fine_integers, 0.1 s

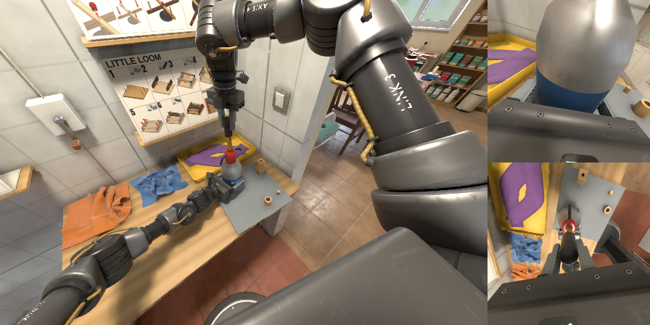R 610 -163 360, 0 0 -100, -77 -64 -1, 29. L 615 -175 65, 46 -87 -17, -89 -46 0, 92. Base. Head -22 45. Camera 125 -30 668, 66 -26 -70, -37 -93 0
60978,-16268,35990,-28403,13304,-23,2935,61538,-17469,6459,17046,-10314,14405,9163,0,0,0,-3795,7809

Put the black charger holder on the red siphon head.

60946,-16413,35670,-28406,13313,-14,2373,61621,-17451,6351,17097,-10338,14390,8000,1,1,-5,-3814,7804
